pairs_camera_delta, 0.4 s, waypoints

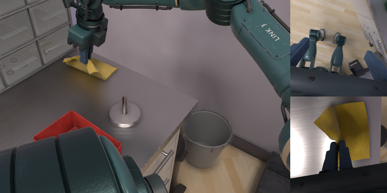R -171 -111 789, -24 62 74, 48 -59 65, 5. L -39 199 230, -3 74 68, -17 -67 72, 110. Camera 1432, 3 -74 -68

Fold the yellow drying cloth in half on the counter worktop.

R: position x=+16 y=-4 z=+38 rotation rx=+0.1 ry=+0.3 rz=-0.4 grip=-5
